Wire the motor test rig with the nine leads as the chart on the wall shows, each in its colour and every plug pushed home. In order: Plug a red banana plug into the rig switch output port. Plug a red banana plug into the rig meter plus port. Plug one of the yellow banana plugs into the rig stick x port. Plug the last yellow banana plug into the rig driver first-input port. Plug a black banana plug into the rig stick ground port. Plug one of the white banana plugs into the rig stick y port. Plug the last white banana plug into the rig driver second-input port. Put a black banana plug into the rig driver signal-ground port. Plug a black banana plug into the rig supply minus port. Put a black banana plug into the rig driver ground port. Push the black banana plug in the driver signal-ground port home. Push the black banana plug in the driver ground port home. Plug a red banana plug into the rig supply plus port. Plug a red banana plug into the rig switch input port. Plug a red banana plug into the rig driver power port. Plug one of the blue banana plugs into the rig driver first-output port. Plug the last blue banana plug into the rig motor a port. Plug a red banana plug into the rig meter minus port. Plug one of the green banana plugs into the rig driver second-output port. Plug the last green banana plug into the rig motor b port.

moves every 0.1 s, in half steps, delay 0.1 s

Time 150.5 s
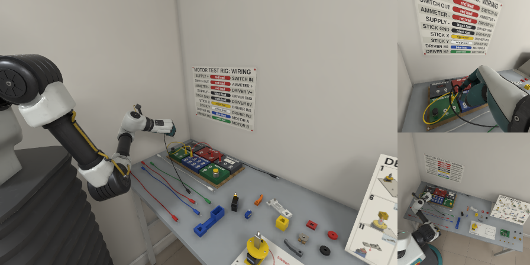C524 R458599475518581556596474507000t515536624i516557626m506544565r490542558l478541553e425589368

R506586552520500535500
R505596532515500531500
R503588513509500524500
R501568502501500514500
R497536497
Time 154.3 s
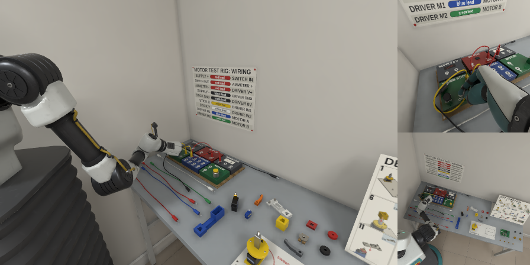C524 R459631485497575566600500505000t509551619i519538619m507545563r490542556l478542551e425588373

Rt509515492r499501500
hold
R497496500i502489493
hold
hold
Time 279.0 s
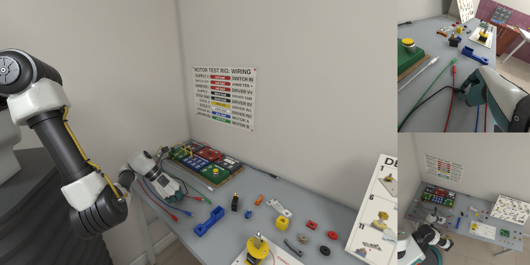C524 R469642406524594525572500430000t515536624i516556626m507543567r490540560l478541554e436583334

R503482497493486498500
R507478497489476499500i501495498
R508482494484468500500t501505499i501496499m500500501r500501500
R508488494482464499500l501500501
R506492495483462501500m500499502r500500501
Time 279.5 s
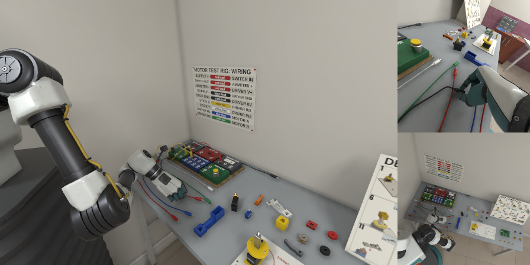C524 R471639404520596521583494444000t515536625i516557626m507544566r490541559l478541553e440579330

R506494498484462500500
R507494499484462500500
R506494501483462498500
R506494498482462499500
R505496496482464499500
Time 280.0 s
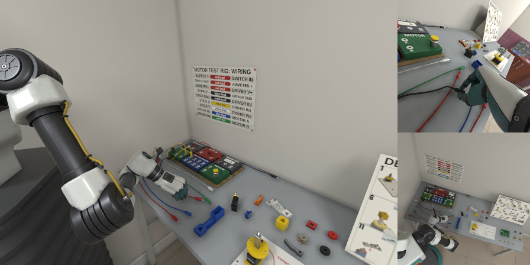C524 R473638403515598512596488474000t515536625i516557626m507544568r490541560l479541554e444575325

R505496496482464499500
R504496499483462498500
R504496499483462498500
R504496499482462497500
R504496499480464498500
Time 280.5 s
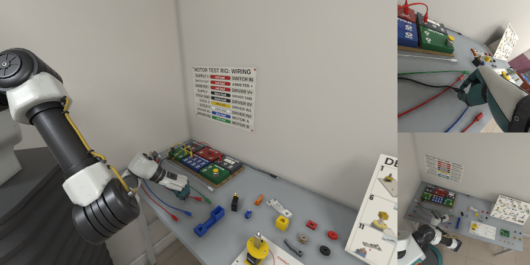C524 R474638402514599503599486504000t515536625i516557626m507544568r490541560l479541554e449570322

R505496496480464498500
R504496499482464497500
R503498497482462497500
R503498497482464497500
R503500497482464497500
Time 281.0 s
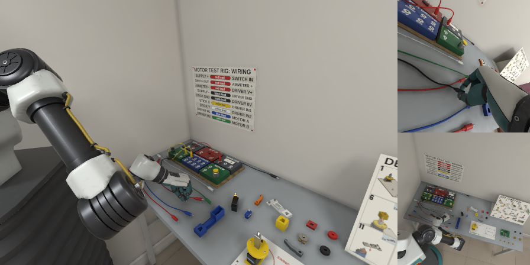C524 R476637401517598492592487536000t515536625i516557626m507544568r490541560l479541554e454565320

R504500499482464497500
R503500497480462498500
R503502497480462498500
R503506497482464497500
R503510497483468498500
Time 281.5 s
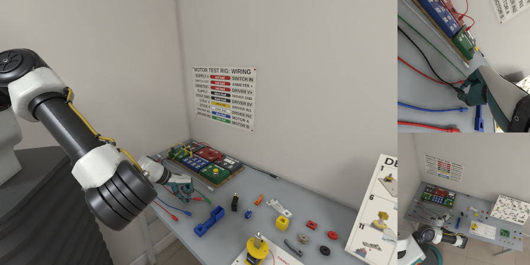C524 R477638399523596482576494565000t515536625i516557626m507544568r490541560l479541554e460559320

R503514497487476500500t500503499i500497499l500499501
R500518500494486502500i500498499
Rt500502501i500498501m499500507r500499506l500498505
R497504503t500502501l500499505
Rt500503500i500498500
